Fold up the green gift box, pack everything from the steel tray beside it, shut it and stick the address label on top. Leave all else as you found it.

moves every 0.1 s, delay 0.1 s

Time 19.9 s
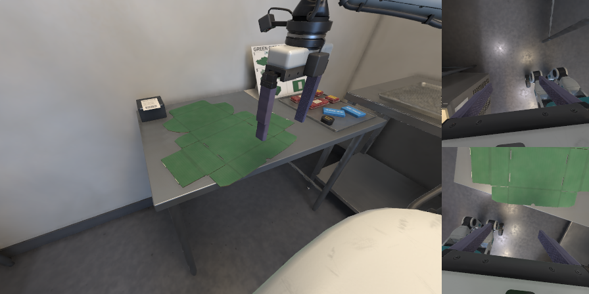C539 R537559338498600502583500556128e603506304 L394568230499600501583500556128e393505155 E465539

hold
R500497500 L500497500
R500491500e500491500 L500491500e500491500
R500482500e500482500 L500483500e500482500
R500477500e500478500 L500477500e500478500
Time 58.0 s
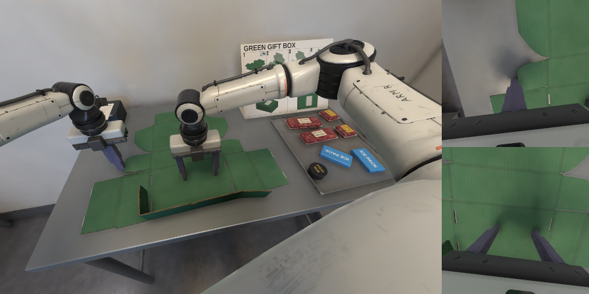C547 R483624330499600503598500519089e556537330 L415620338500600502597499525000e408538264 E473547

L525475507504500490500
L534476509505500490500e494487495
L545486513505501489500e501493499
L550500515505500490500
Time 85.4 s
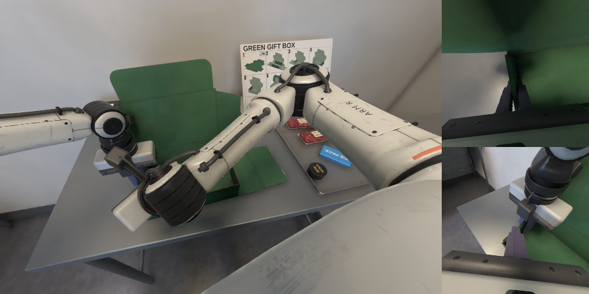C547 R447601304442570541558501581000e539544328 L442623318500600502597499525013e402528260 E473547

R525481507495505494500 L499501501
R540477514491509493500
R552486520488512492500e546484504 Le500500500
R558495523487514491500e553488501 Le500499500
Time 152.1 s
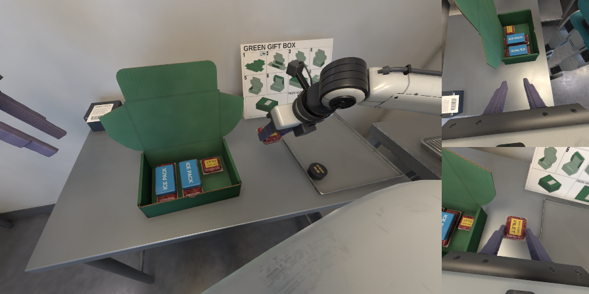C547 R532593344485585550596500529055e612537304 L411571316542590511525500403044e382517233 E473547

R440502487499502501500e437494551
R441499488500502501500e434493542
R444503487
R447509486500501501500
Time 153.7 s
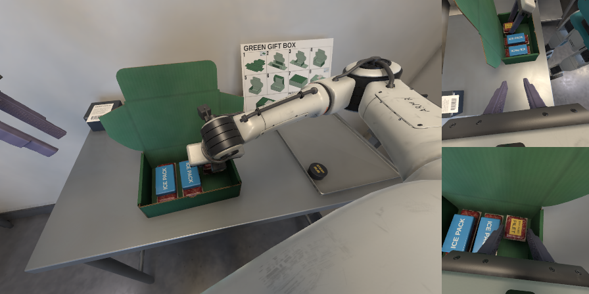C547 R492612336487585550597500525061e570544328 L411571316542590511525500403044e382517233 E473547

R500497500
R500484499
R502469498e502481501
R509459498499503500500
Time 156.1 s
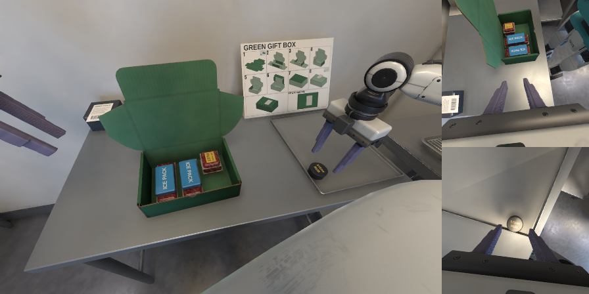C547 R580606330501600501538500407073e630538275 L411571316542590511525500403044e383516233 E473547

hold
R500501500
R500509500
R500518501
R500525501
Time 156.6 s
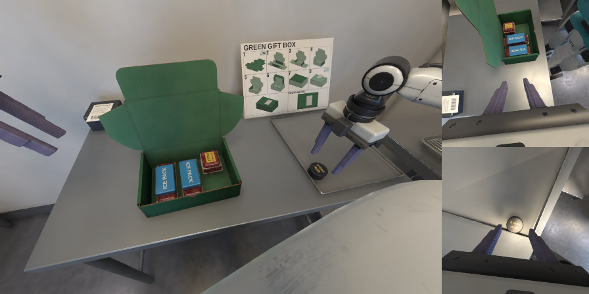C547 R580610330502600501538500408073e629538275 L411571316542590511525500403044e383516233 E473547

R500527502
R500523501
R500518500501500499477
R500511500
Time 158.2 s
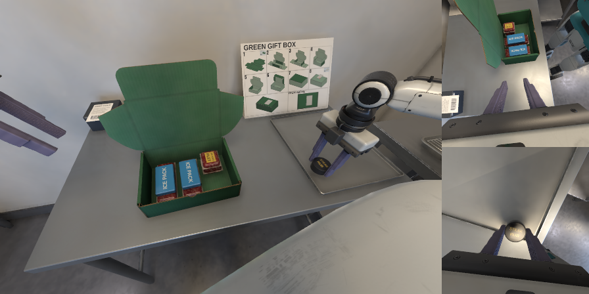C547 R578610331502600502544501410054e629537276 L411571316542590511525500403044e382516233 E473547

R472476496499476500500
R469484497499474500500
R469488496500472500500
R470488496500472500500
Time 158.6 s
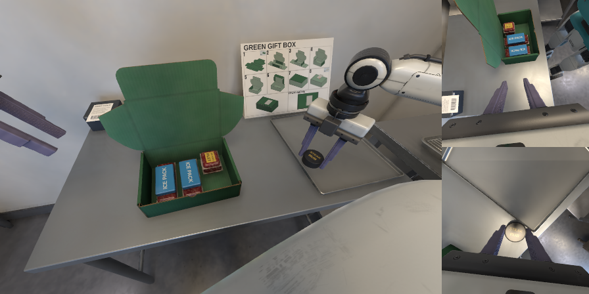C547 R565602329502600502575500434054e625538285 L411571316542590511525500403044e383516233 E473547

R468487496500472501500
R466487497499472501500e484497527
R462488497500473500500e479493531 Le500498500
R457490496500475500500
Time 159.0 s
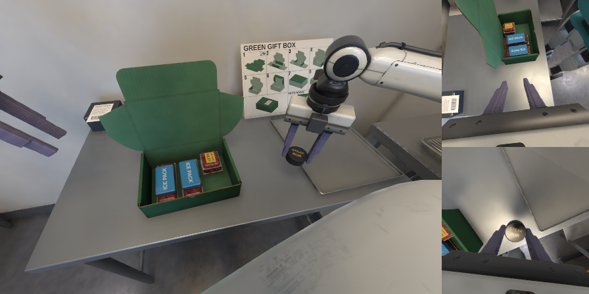C547 R552598328500600502594500467054e620538294 L411572316542590511525500403044e382517233 E473547

R450493496500479500500
R443499495499483500500
R439501494500485501500
R438501493500486501500
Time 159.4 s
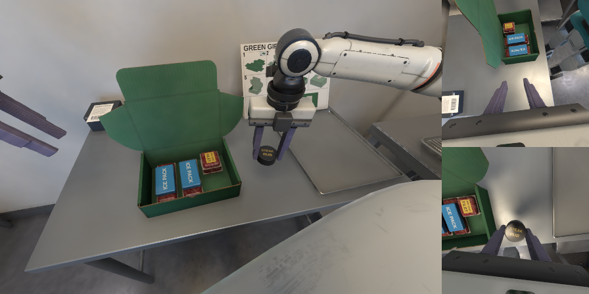C547 R526595326501600502600499500054e599534316 L411571316542590511525500403044e383516233 E473547

R439502492500486501500
R441504492500486501500e445498523
R451516494500488501500e456501515
R465531496501491501500e468510509
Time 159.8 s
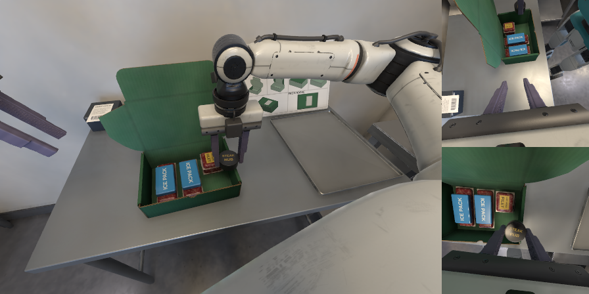C547 R501598322501600501598499521054e574533327 L411571316542590511525500403044e383516233 E473547

R482544499
R495550499500499502500
R501543499
R501530501500500501515
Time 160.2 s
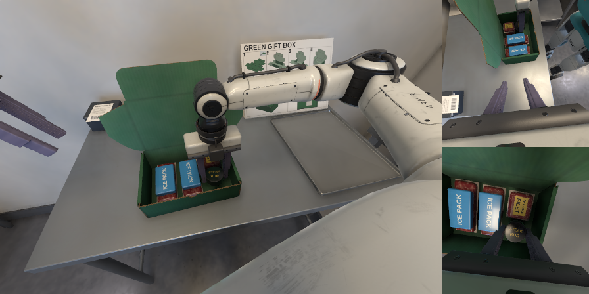C547 R496618322499600502597500525054e569543328 L411571316542590511525500403044e383516233 E473547

R500515501500500500507
R500505500
hold
R501501500
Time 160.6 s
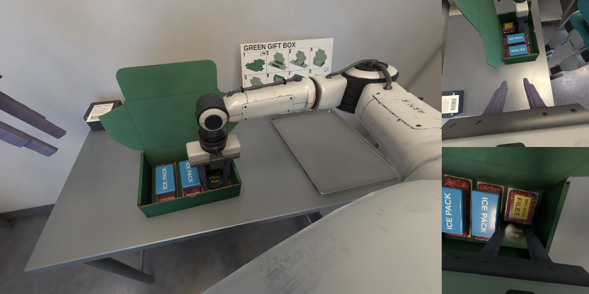C547 R496622322499600502597500525067e569545328 L411571316542590511525500403044e383516233 E473547

hold
hold
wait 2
R500487501
R501471501
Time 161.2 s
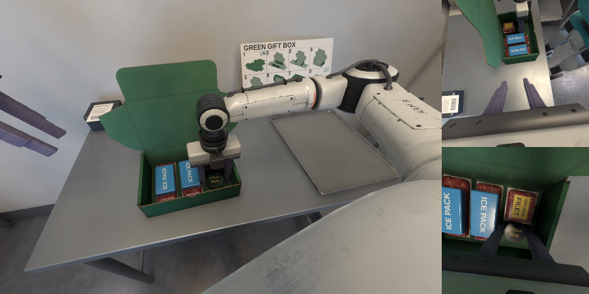C547 R496622322499600502597500525061e569545328 L411571316542590511525500403044e383516233 E473547

R501457500e502478501
R501449500
R505448504500494500500
R512454508501487499483
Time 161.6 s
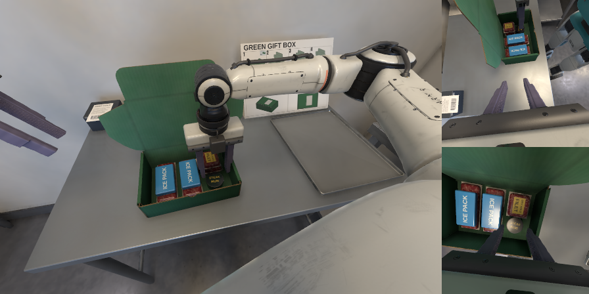C547 R496604322499600502597501525061e571536328 L411571316542590511525500403044e383516233 E473547

R522466514501479499500
R529478518500472499500
R532484520501469499500
R531485520501468499500e527496490 L500501502
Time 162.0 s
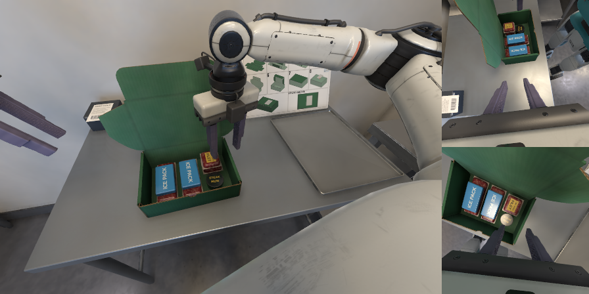C547 R505588328498600503584500554047e579531325 L411571316542590511525500403044e383516233 E473547

R528486520501468499500e523494490 L502505511500500502500
R525487521502468499500 L504510522501500503500
R520489522502468499500 L506515530501501504500
R516491523501468498500 L508517534502501504500
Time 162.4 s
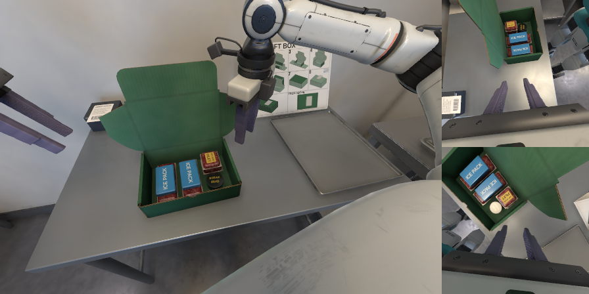C547 R517583337497600504549498587044e590530321 L412574321540591512525501403044e385517238 E473547

R515492524501468498500 L513516532502500504500
R515492524502468499500 L518512527502499503500
R514491526502469500500 L525506519501500502500e517499517
R510491530501472499500 L527501512
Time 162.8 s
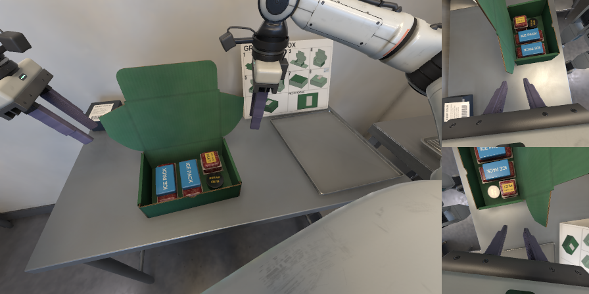C547 R525578349497600504497496600044e593531319 L419581336535593513524505403044e396520252 E473547

R492493531501483499500 L517499506
R473496528501493500500e469492514 L505500502
R463498514
R465499499501500500460 L500500500500500500460
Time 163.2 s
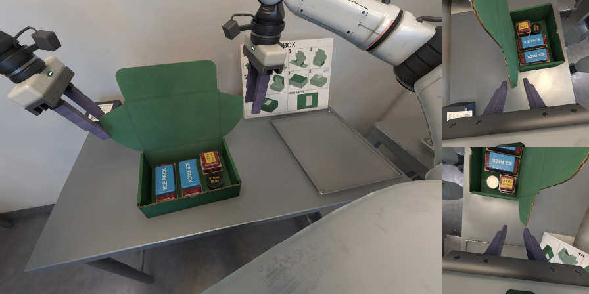C547 R519576361496600503475496597044e582528324 L425581338535593513524505403044e398519253 E473547

R480500493501501500460 L501500498500500500460
R495500493501501500460 L501500495500500500460
R502500493 L502500493
R502500493500500500460 L502500493
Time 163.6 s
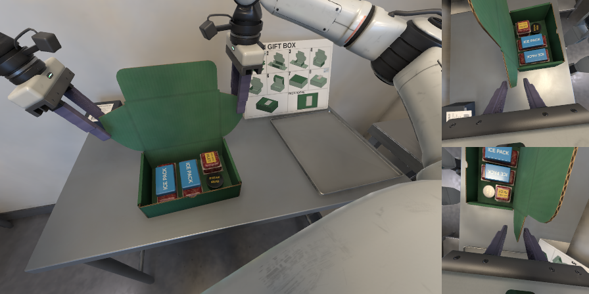C547 R512575358497600505476495597030e580528325 L425581337535593513524505403034e396519251 E473547

R501500493 L501500494500500500477
R501500495 L501500496
hold
R500500498 L500500498
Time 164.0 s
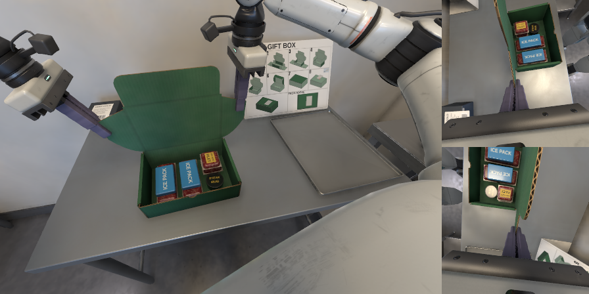C547 R513575356497600505476495597002e581528324 L426581335534593514524506403003e394518250 E473547

hold
hold
L500500499
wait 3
R500500496499507501500 L501500494500492499500
R501500492499516501500 L503500489500484499500
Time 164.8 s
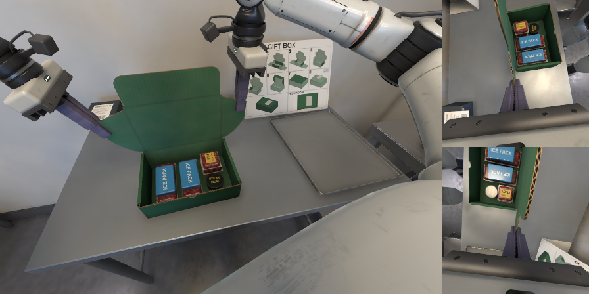C547 R513575356497600505477495597002e581528324 L426581334534593515526506404002e392518247 E473547

R500500488500524502500 L506500486500477498500e485486475
R499500486500529502500 L508500485500471498500
R497500484500533502500 L512500483501467498500
R495501483500536503500e503496498 L515501483501465498500e497475477
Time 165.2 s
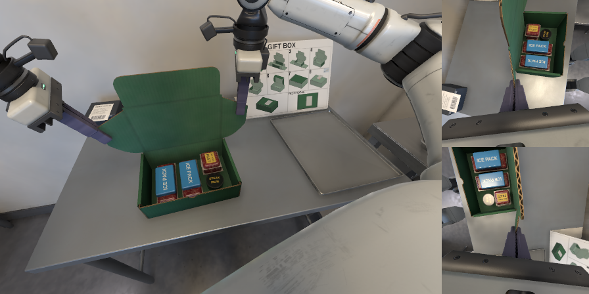C547 R513576351496600506509494599002e583529324 L428581329529592527556506417002e387513239 E473547

R493501483501536503500 L518501485502465497500e507469485
R492500484501536503500 L520500487502465497500
R490500486500536504500 L521501490502465497500
R489501487501535504500 L521502492502466497500
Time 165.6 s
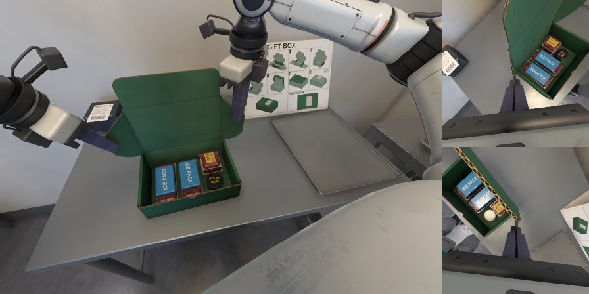C547 R511576343496599510565495576002e583528323 L435582322511589544594506466003e393496232 E473547

R489501489501534504500 L521502495502468497500e529479515
R489501491501532504500 L520502497502469497500e529486519
R490502492503526505500 L517503499504474497500e529487517
R493504492506520505500 L514504498506480498500
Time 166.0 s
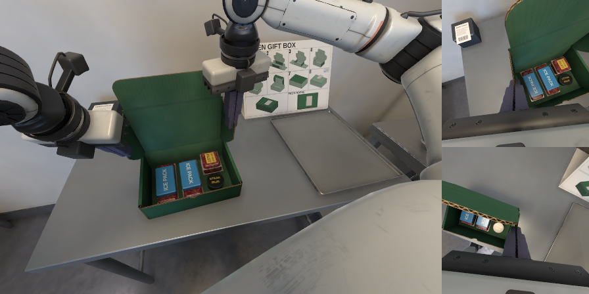C547 R506577338496599514593499535002e580527324 L443583320492587548599502514002e406487238 E473547

R497507490511512505500 L509508494510489501500e516495508
R502511488516504505500 L505512490514496503500e503504508
R504513487518501504500 L503515488516500504500e500511513
R503513488517501504500 L503516489515500504500e504515519
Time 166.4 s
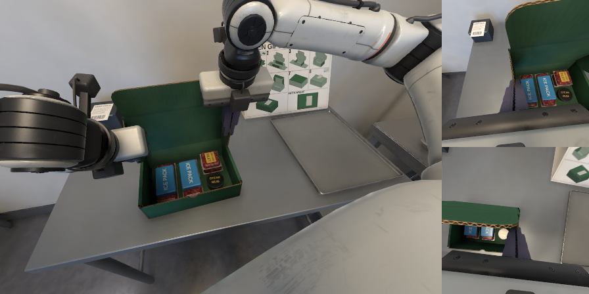C547 R505580334492595529598501522002e583527323 L446586318483578561596499528003e410487241 E473547

R503513490515500504500 L503516492513500503500e506518522
R502512492513500503520 L503514493511500502500
R501507494507500501500 L502509496506500501500
hold
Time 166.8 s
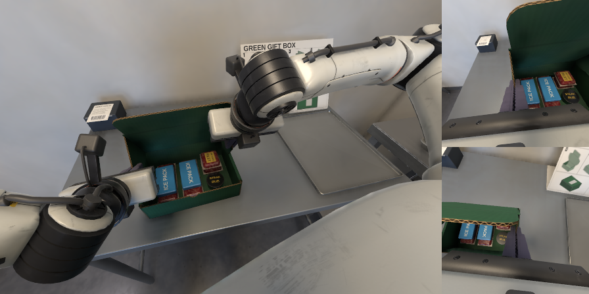C547 R506586329486583553597503522002e584530323 L447592313478558578596499528003e413496252 E473547

hold
hold
hold
hold
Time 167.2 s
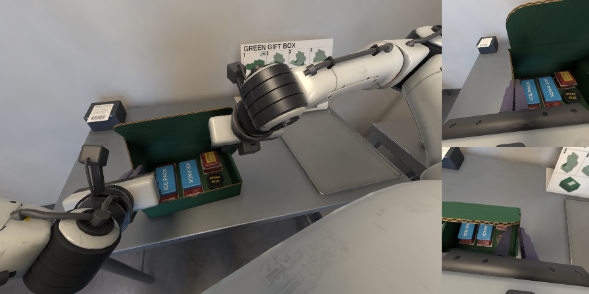C547 R506586328486584553597502522022e583530324 L447592314478558579596499528002e413496252 E473547

hold
R501499500
R503489494
R506477488e501484497
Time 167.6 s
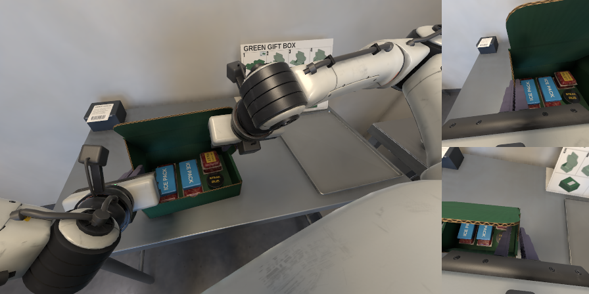C547 R507584327486584553598502522022e584529323 L447592314478558579596499528002e413496252 E473547

R510468488501494497500e508479493
R515465493501486492500
R519469500501478488500
R521475506501473485500
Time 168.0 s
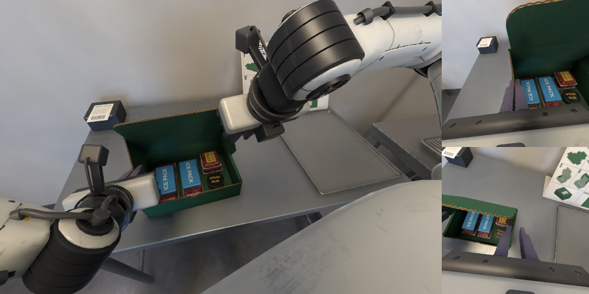C547 R513570324484584551591492541022e591522319 L447592314478558579596499528002e413496252 E473547

R515478512501470484500
R507477517501469484500
R500476520502470484500
R497476521502470484500
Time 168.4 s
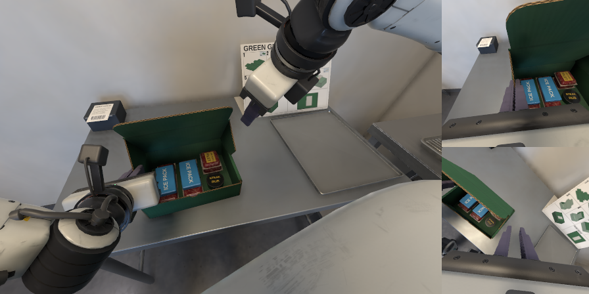C547 R516559331483588545559473576022e597522315 L447592314478558578596499528002e413496252 E473547

R495477521502470483500
R493478520502470484500e486488505
R485481514502471485500
R476485507503474486540
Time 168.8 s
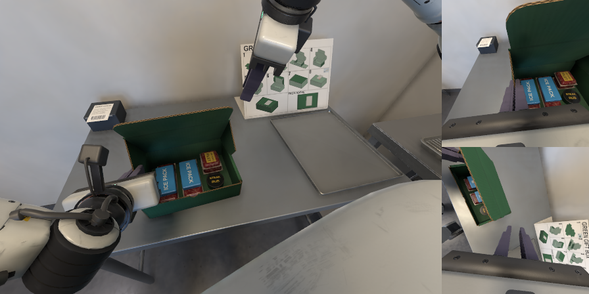C547 R512550339485591539512463592022e590517318 L447592314478558578596499528002e413496252 E473547

R464493497502479489500e464479509
R455500489501485492500e459477507
R456502486501489495500e458483506
R464504487501491496500e464491505
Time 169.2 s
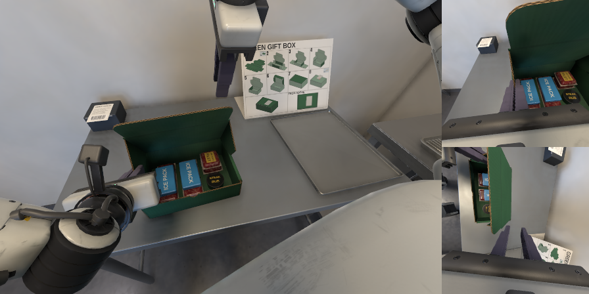C547 R495548336488592537482462591051e572509321 L447592314478558578596499528002e414496252 E473547

R481507486500494498500e480496502
R497511483499498499500
R505514483498500500500
R505517484497500500500
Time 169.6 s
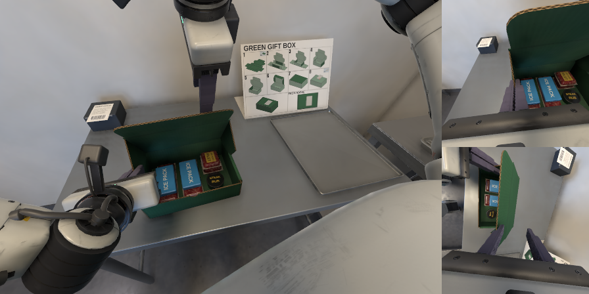C547 R490552330489593536477462590061e567508322 L447592313478558579596499528002e413496252 E473547

R504521486
R503523490497500499500
R501524494497500499500
R500525498497500499500
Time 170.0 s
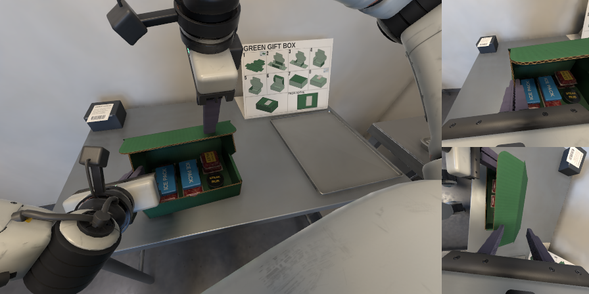C547 R491561324490594532477466591061e568512324 L447592313478558578596499528002e413496253 E473547

R500524500
R499522500
R499520500
R499519500
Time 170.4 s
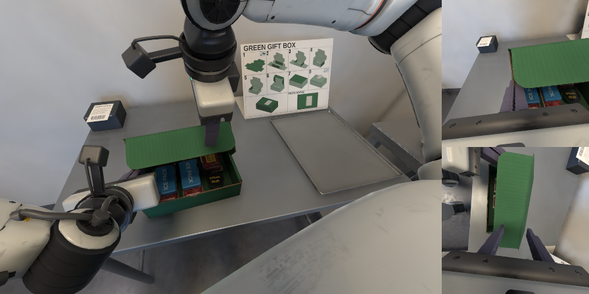C547 R491570324490595531476467592061e568516325 L447592313478558578596499528002e413496252 E473547

R499516503
R499513506
R500508505
hold
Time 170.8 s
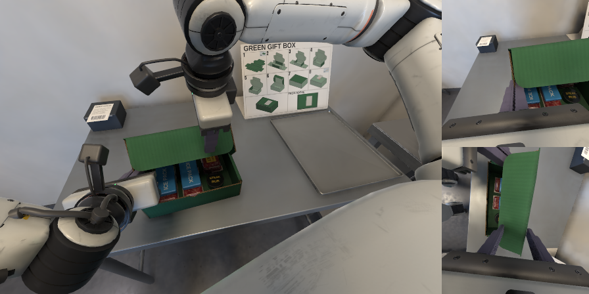C547 R491574325490595531476468592062e568518326 L447592313478559578596499528002e413496252 E473547

hold
L500500501500501499520
hold
L501499501500500499500
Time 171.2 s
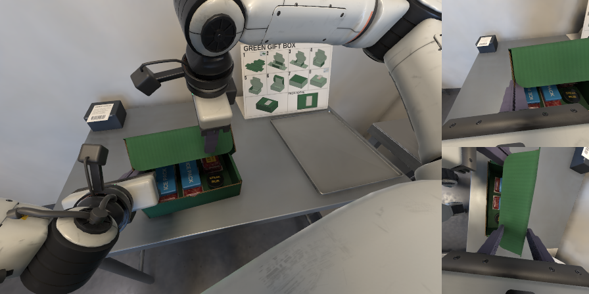C547 R491574325490595531476468592062e568519326 L447592313478559578596499527002e413496252 E473547

hold
hold
hold
hold
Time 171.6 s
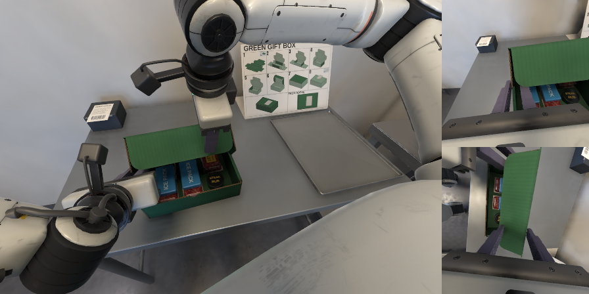C547 R491574325490595531476468592062e568519326 L447592314479559578596498527022e413496252 E473547

hold
L500501500499500500500
L501505495495500498500
L502509490489500497500
L504510486486500496500e497489489
L503509485485500496500e497488487
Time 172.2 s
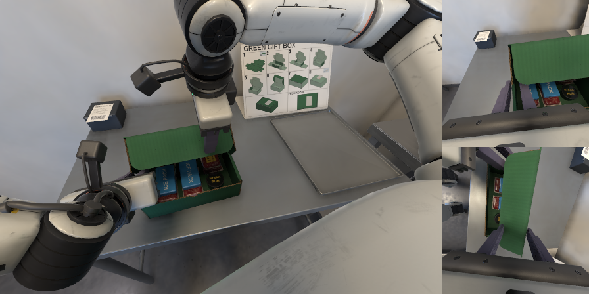C547 R491575325490595531476468592062e568519326 L447594311480565573596498527022e411495250 E473547

L490503486486500496500e484490478
L475496488487500496500e467497467
R501506498502500500500 L460493490486501498500e454507459
R503511494504500501500 L452492495485503500512e453518460
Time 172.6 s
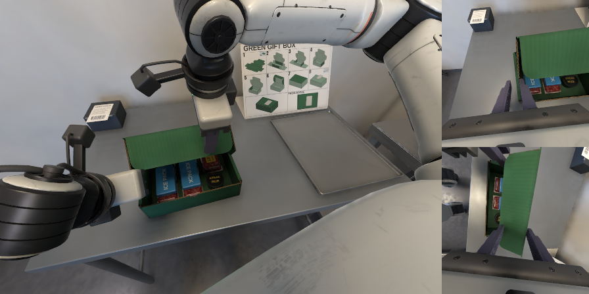C547 R491575325490594531476467592062e568519326 L441595305485582556596499528022e398492235 E473547

R503517491505500501500 L455495512491509508500e467525480
R503521490506500501500 L461499531499515518500e483527503
R503524491507500502500e493504502 L464501542504518523500e496520514
R503525491508501502500 L464501545506518524500e498519515
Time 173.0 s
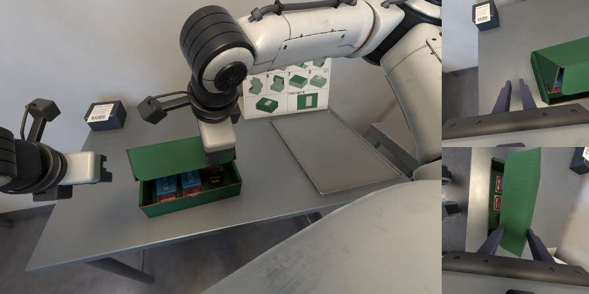C547 R492582321487591539477459588062e566520326 L422593313479584551598517512034e388503232 E473547

R502524492509501502500 L465500546506519525500e495522513
R502523494508500502500 L465500547507519525500e494526511
R501520496507500502500 L465500548507519524500e493527508
R501517497506500502500 L466501547507520524500e492530506
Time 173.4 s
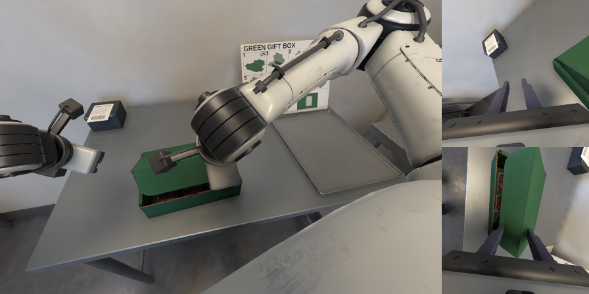C547 R493590317485585550478448583063e561523328 L408593330469571563588547491034e387510236 E473547

R500515498505500502500 L466500547507520525500e493530505
R501515499503501501500 L467501547507519525500e494534505
R501510498496501499500 L469502548507519524500
R502505496487500496500 L471505547507520524500
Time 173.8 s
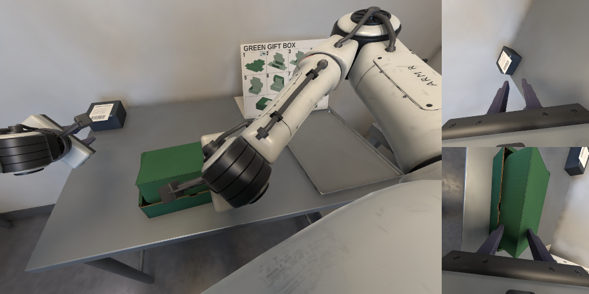C547 R493597315483581556480442579063e556527329 L391593353467551580556578474034e384526240 E473547

R501503496482500495500 L480512543507520524500
R501504497481500495500 L489519537507519523500
R500505498482500496500 L496520530506517519500
R500506499482500496500 L499517523504513515500
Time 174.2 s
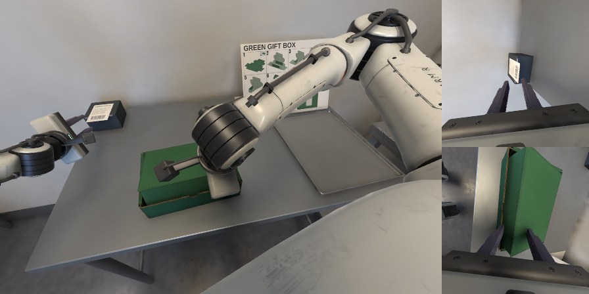C547 R494598314489593534476464590062e565528328 L382599371476533591518594471034e386542244 E473547

R500506499482500496500 L502510513502508509500
R501507500482500496500 L504503505
R500508500482500496500
R500507500484500496500
